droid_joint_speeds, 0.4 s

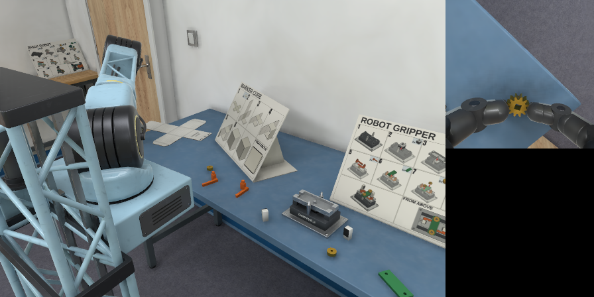R joints -47 77 19 45 -22 61 -60, 592 743 28, 0 0 -100, -54 84 0, 19, tips 0 -24 158, 30 110 169, 0 18 160, -30 108 170. Torso joints 580. Base. Camera -289 -628 717, 67 60 -44, 64 -77 -6

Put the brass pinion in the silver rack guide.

[0.00, -0.02, 0.00, 0.01, 0.00, 0.02, 0.00, 0.97, 0.000, -0.007, 0.005, 0.000, 0.004, -0.002, 0.000, 0.010, 0.005, 0.000, 0.006, -0.002, 0.000, 0.000, 0.000, 0.000]
